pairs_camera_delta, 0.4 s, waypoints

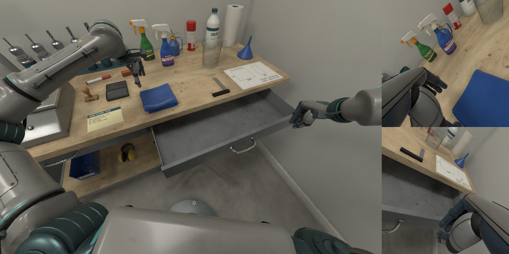R 391 -15 483, 1 59 81, 8 -80 59, 5, tips 15 37 122, 21 58 122, 4 58 123, -12 58 119, -28 60 108. L -226 -219 578, 0 59 81, 7 81 -59, 69, tips 15 -5 122, 21 -90 123, 4 -90 123, -12 -90 120, -28 -91 104. Camera 610, 0 -59 -81

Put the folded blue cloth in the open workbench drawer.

R: position x=+0 y=+0 z=+0 grip=+1 thumb thumb_x=+0 thumb_y=+0 thumb_z=+0 index index_x=+0 index_y=+0 index_z=+0 middle middle_x=+0 middle_y=+0 middle_z=+0 ring ring_x=+0 ring_y=+0 ring_z=+0 | L: position x=+43 y=+32 z=+44 rotation rx=+0.0 ry=-6.6 rz=-9.3 grip=+1 thumb thumb_x=+0 thumb_y=+1 thumb_z=+0 index index_x=+0 index_y=+0 index_z=+0 middle middle_x=+0 middle_y=-1 middle_z=+0 ring ring_x=+0 ring_y=-1 ring_z=+0 little little_x=+0 little_y=+0 little_z=+0
